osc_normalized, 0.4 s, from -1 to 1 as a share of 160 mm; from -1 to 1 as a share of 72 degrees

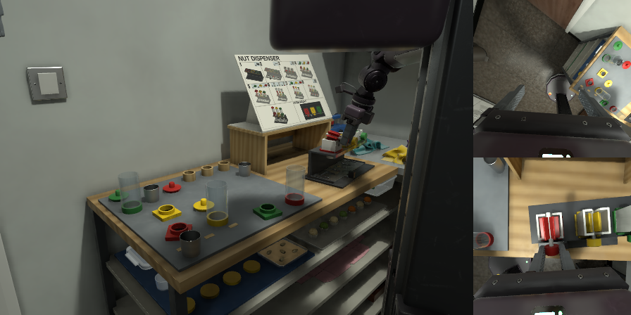R 40 -592 152, 28 -11 -96, -38 -93 0, 27. L 519 203 457, 0 0 -100, 0 -100 0, 110. Base. Camera 27 487 411, 33 -90 -30, -94 -34 -1

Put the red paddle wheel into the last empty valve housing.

[0.006, -0.006, -0.058, 0.000, 0.000, 0.000, 0.72, 0.000, -0.005, 0.001, 0.000, 0.000, 0.000, -1.00, 0.000, 0.000, 0.000]
